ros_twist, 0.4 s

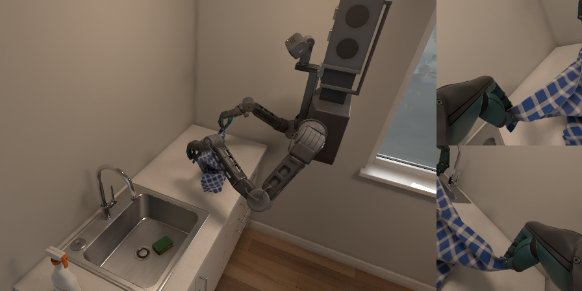R 578 -145 1132, 19 7 -98, 92 33 21, 0, tips 13 38 125, 18 51 126, 4 50 125, -12 47 122. L 591 221 1134, 20 -6 -98, -92 33 -21, 0, tips 14 -37 125, 19 -51 126, 3 -49 127, -13 -47 122. Base. Camera 16 1363 2060, 30 -78 -55, -91 -40 6

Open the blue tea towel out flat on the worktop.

right_twist: {linear: {x: 0.000, y: 0.000, z: 0.088}, angular: {x: 0.00, y: 0.00, z: 0.00}}
right_gripper: {position: 0.000}
right_thumb: {thumb_x: 0.000, thumb_y: 0.000, thumb_z: 0.000}
right_index: {index_x: 0.000, index_y: 0.000, index_z: 0.000}
right_middle: {middle_x: 0.000, middle_y: 0.000, middle_z: 0.000}
right_ring: {ring_x: 0.000, ring_y: 0.000, ring_z: 0.000}
left_twist: {linear: {x: 0.000, y: -0.001, z: 0.091}, angular: {x: 0.00, y: 0.00, z: 0.00}}
left_gripper: {position: 0.000}
left_thumb: {thumb_x: 0.000, thumb_y: 0.000, thumb_z: 0.000}
left_index: {index_x: 0.000, index_y: 0.000, index_z: 0.000}
left_middle: {middle_x: 0.000, middle_y: 0.000, middle_z: 0.000}
left_ring: {ring_x: 0.000, ring_y: 0.000, ring_z: 0.000}
cmd_vel: {linear: {x: 0.000, y: 0.000}, angular: {z: 0.000}}
